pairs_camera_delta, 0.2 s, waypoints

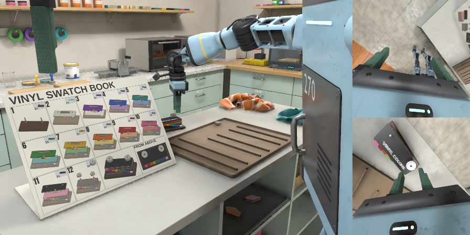R 3 -38 1280, 0 95 31, -18 -30 94, 38. L -165 -47 307, 0 95 31, 19 -30 93, 110. Base. Camera 434, 0 -95 -30

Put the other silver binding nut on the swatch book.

R: position x=+8 y=-1 z=+0 rotation rx=+0.0 ry=-7.5 rz=-2.9 | L: position x=-1 y=+1 z=+0 rotation rx=+0.0 ry=+0.0 rz=+0.0 | base forward=+0 left=+0 turn_left=+0.0
